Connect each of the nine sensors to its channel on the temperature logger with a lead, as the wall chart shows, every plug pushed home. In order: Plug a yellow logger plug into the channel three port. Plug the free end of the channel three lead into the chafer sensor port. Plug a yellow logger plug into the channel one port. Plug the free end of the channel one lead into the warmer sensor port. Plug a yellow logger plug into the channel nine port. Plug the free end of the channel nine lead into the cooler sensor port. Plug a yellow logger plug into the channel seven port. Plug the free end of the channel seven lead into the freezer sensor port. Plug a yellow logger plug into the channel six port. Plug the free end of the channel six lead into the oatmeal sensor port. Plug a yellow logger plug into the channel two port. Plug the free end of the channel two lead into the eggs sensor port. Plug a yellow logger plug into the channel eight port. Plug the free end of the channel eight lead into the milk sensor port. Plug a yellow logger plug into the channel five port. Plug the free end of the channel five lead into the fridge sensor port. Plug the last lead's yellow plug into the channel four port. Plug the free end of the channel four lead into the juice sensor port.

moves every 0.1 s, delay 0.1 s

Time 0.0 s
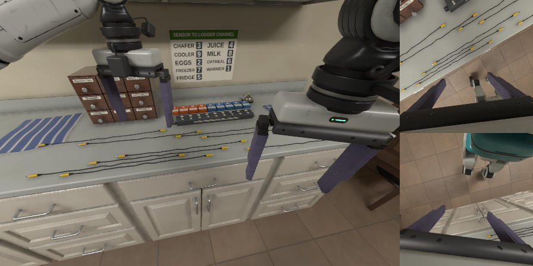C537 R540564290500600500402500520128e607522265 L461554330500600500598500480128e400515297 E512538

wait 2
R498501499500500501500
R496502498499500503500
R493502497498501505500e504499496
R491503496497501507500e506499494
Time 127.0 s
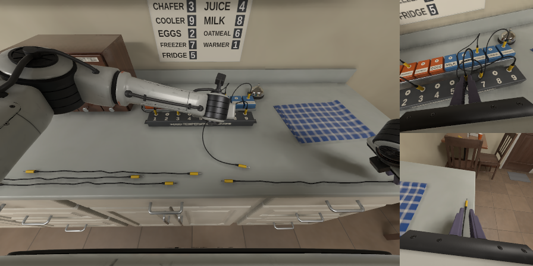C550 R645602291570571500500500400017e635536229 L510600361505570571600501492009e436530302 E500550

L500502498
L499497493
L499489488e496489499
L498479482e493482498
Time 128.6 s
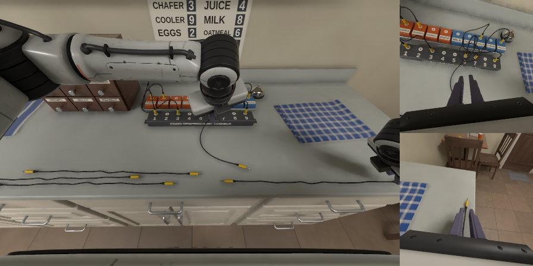C550 R645602291570571500500500400017e635536229 L512584332512591539592475530017e429524300 E500550

L504504486488489490500e492506500
L504504486487490490500e492508500
L504504486487490491500
L504504486487490491500
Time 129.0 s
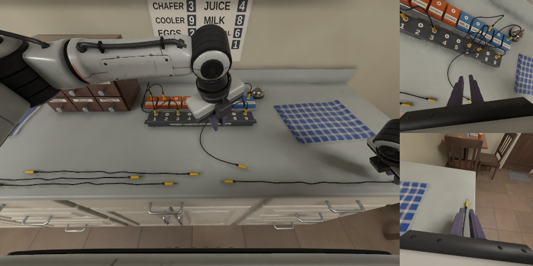C550 R645602291570571500500501400017e635536229 L514586327519595525583471547017e426529301 E500550

L504504486487490490500
L505505486488490490500
L505506486488490491500
L505506486487490491500
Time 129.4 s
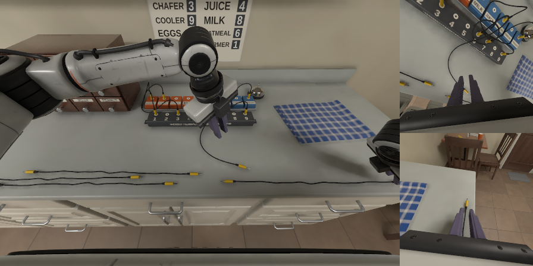C550 R645602291570571500500500400017e635536229 L516588321530595511570470565017e422535300 E500550

L504506487487490491500
L504507487488490491500
L505507487488490490500
L505508488487490490500
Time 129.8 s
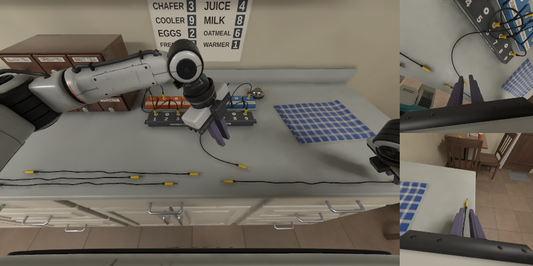C550 R645602291570571500500500400017e635536229 L518591315542591499554475580017e416543298 E500550

L504509489487490491500
L505510489488490491500
L505511489488490491500e486519491
L504512491487490490500e486518490
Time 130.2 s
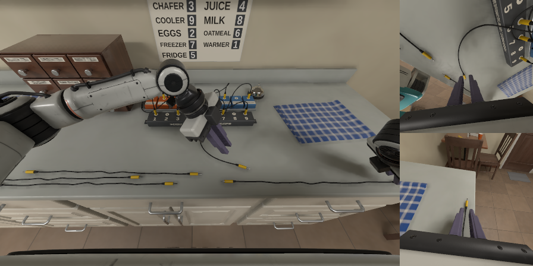C550 R645602291570571500500500400017e635536229 L520596309557581489536487592017e410552295 E500550

L504513493488490491500e488521489
L503513495490491492500e490521489
L503511497492493494500
L502507499
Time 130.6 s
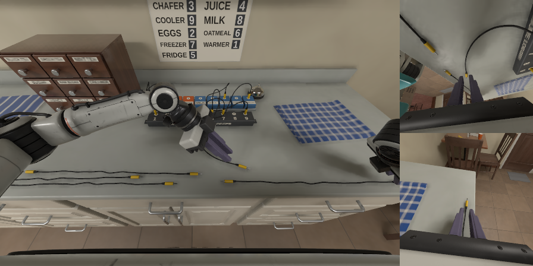C550 R645602291570571500500500400017e635536229 L521600307567573486523498597017e406560290 E500550

L501502500499499499500
hold
L500500500
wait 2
L507502498500503500500
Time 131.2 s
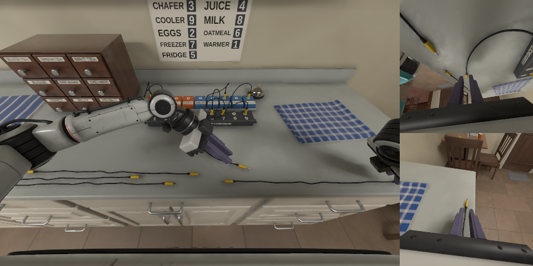C550 R645602291570571500500500400017e635536229 L522602307569571485521499598017e406561290 E500550

L514505496500506500500
L520508495499507500500
L522509495499507500500
L518511496500506500500
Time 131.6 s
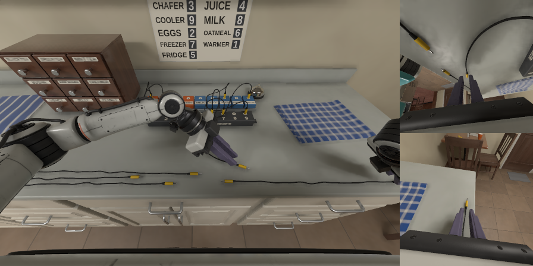C550 R645602291570571500500500400017e635536229 L530604305567571478531500595017e415563293 E500550

L513512497500504500500
L507511499500502500500
L504509500
L501506501
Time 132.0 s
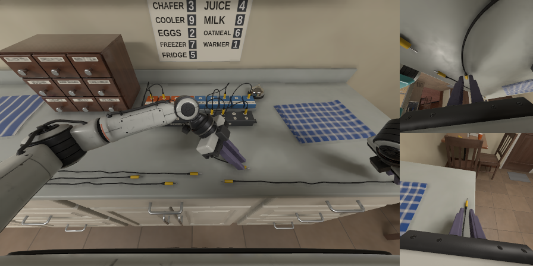C550 R645602291570571500500500400017e635536229 L534609304566571475535501594017e420565293 E500550

hold
hold
L500501501500500500483
hold
hold
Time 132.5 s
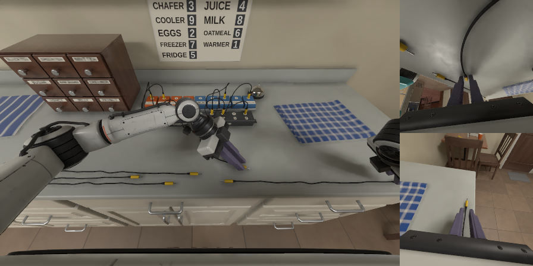C550 R645602291570571500500500400017e635536229 L534609305566570475535500594009e420566293 E500550

hold
hold
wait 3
L500491496501501501500
L500479493503502502500
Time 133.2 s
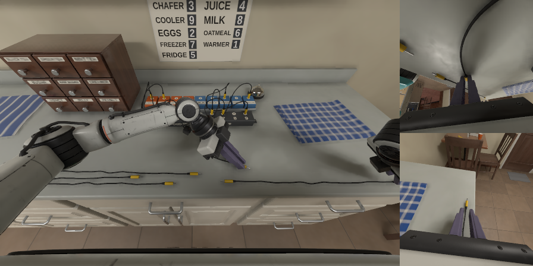C550 R645602291570571500500500400017e635536229 L534608304566571475536500593009e419565293 E500550

L499468494506504504500
L495462498509507506500e505467512
L487459505512509508500e503460512
L479460513513510509500e500460509
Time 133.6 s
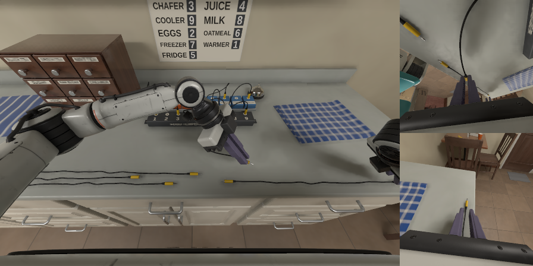C550 R645602291570571500500501400017e635536229 L531593303557579480544491589009e421552298 E500550

L473467522513510509500e497466505
L469474528514510509500e497468503
L466480532514510509500
L465484534514510509500
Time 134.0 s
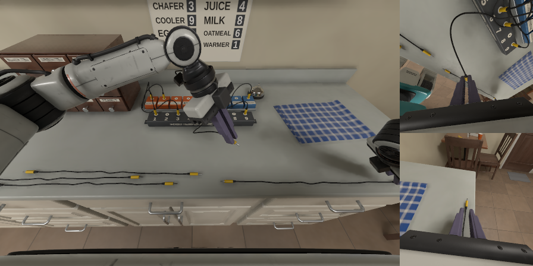C550 R645602291570571500500500400017e635536229 L518580315544589490559480578009e419538299 E500550

L466486534514510509500
L467486533514510509500
L469488533514509509500
L470490534514509509500
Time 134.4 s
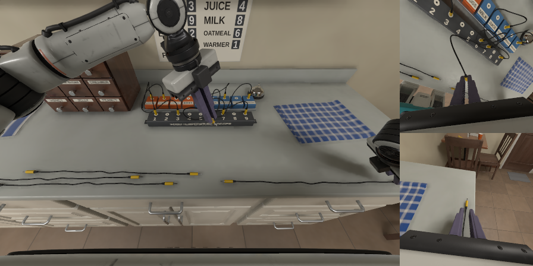C550 R645602291570571500500500400017e635536229 L503574330531595504573473563009e415530298 E500550

L471491536514510510500
L473492539514510510500
L475493540514509509500e498488498
L477494541515509509500e496489497
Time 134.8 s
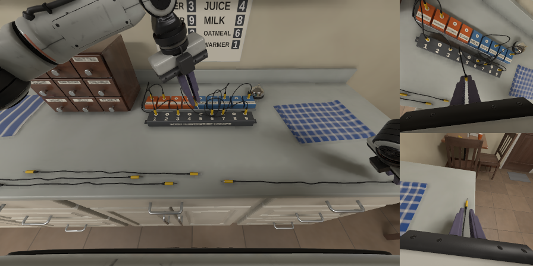C550 R645602291570571500500500400017e635536229 L490570349518596522586474543009e414525297 E500550

L477495542515510509500
L478496543514510509500
L478497543514509508500
L479499542515509508500
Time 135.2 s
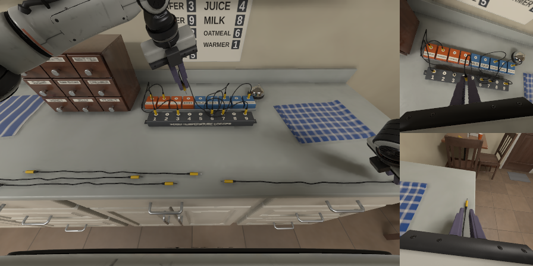C550 R645602291570571500500500400017e635536229 L480569367511591540595478524009e414523297 E500550

L480500541515510509500
L481503540514510509500e496502499
L483515537514509509500
L485526531515509508500
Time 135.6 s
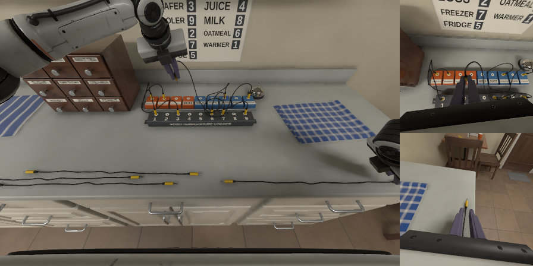C550 R645602291570571500500501400017e635536229 L472572383506583555599488508009e412526297 E500550

L489534521514509508500
L494537512512509507500
L497535505509507505500
L499530501507505503500e494514498
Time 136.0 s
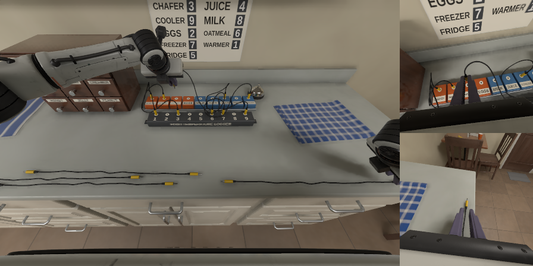C550 R645602291570571500500500400017e635536229 L469588389506572569600499493009e407535295 E500550

L500522500504502502500
L501516500
L502510499
L501505499
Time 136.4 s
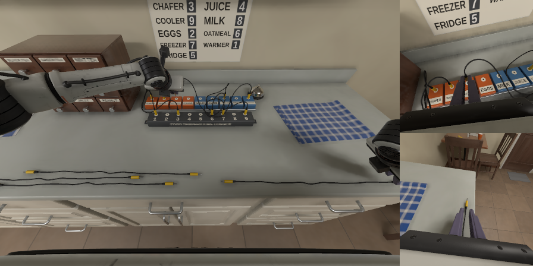C550 R645602291570571500500500400017e635536229 L469595389506570571600500492009e407538295 E500550

hold
L500502500
hold
hold
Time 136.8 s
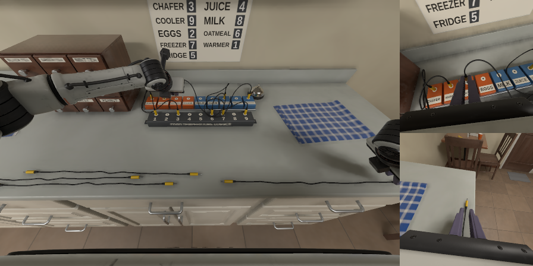C550 R645602291570571500500500400017e635536229 L469595389506570571600500492009e407539295 E500550

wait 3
L500501499
L500503499
L500505499
L500505500
L500505500
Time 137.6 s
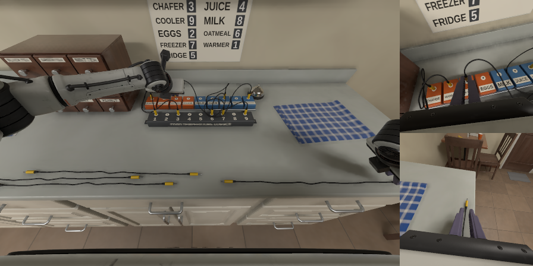C550 R645602291570571500500500400017e635536229 L469597389506570571600500492009e407540295 E500550

L500504500
L500503500
hold
hold
